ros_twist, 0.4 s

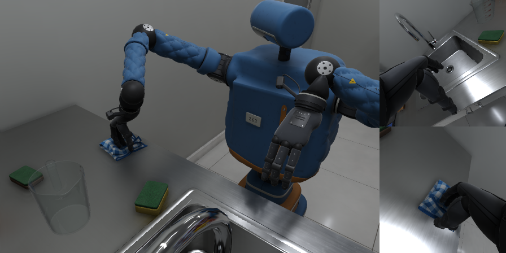R 527 -344 28, 2 20 -98, -10 -97 -20, 45, tips 17 16 124, 26 78 125, 6 78 125, -15 78 121. L 472 174 167, 0 0 -100, -100 0 0, 96, tips 17 13 122, 29 -106 123, 6 -107 125, -18 -107 121. Camera 994 329 563, -67 -55 -51, -63 78 -1

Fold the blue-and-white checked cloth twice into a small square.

right_twist: {linear: {x: 0.002, y: 0.030, z: 0.011}, angular: {x: 0.00, y: 0.00, z: 0.00}}
right_gripper: {position: 0.046}
right_thumb: {thumb_x: 0.000, thumb_y: 0.000, thumb_z: 0.000}
right_index: {index_x: 0.000, index_y: 0.000, index_z: 0.000}
right_middle: {middle_x: 0.000, middle_y: 0.000, middle_z: 0.000}
right_ring: {ring_x: 0.000, ring_y: 0.000, ring_z: 0.000}
left_twist: {linear: {x: 0.000, y: 0.000, z: 0.000}, angular: {x: 0.00, y: 0.00, z: 0.00}}
left_gripper: {position: 0.096}
left_thumb: {thumb_x: 0.000, thumb_y: 0.000, thumb_z: 0.000}
left_index: {index_x: 0.000, index_y: 0.000, index_z: 0.000}
left_middle: {middle_x: 0.000, middle_y: 0.000, middle_z: 0.000}
left_ring: {ring_x: 0.000, ring_y: 0.000, ring_z: 0.000}
